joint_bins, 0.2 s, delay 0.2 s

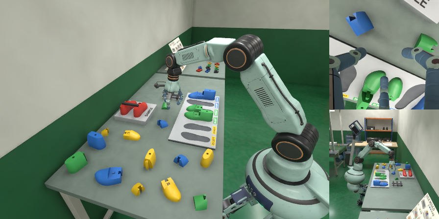R joints 64 28 79 15 65 58, 269 -503 105, 6 -3 -100, -60 -80 -2, 71, tips 0 -44 146, 37 22 146, -38 22 146. Torso joints 120. Base. Camera 560 293 598, -25 -81 -54, -95 31 -1

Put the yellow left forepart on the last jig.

110 135 111 125 132 201 128 128 128 128 128 128 128 128 128 128 128 128 128 128
